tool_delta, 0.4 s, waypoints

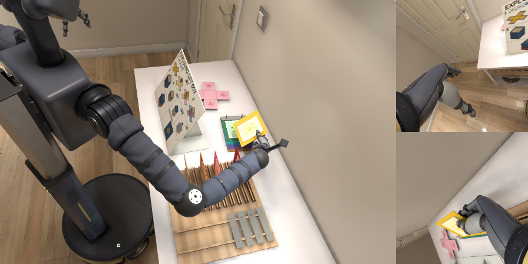R 316 861 698, -11 12 99, 62 78 -2, 0, tips 15 39 124, 23 52 126, 6 53 125, -10 43 55, -22 42 51. L -501 660 1096, 0 100 0, -66 0 -75, 96, tips 15 12 123, 21 -106 124, 4 -106 125, -13 -107 122, -28 -104 102. Base. Camera 1002, 5 78 63, 100 -6 0

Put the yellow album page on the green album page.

R480504559491496552500t503523490i498488495m499489495r500500500l501499501 L500500500 B500500500
